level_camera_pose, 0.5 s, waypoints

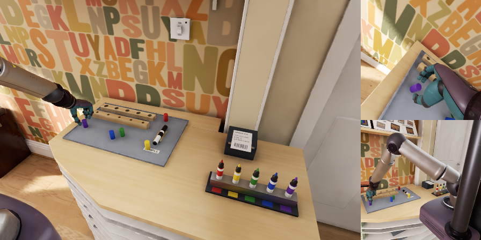R -455 592 805, 0 100 0, 31 0 95, 40, tips 15 19 125, 24 74 125, 6 74 125, -10 41 66, -21 39 60. Base. Camera 643, 0 59 80, 100 0 0
R386648451500600500531500595040t500500500i500500500m500500500r500500500l500500500 B500500500

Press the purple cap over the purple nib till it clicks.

R386651451500600500531500595033t500506499i500496500m500495500r500500499
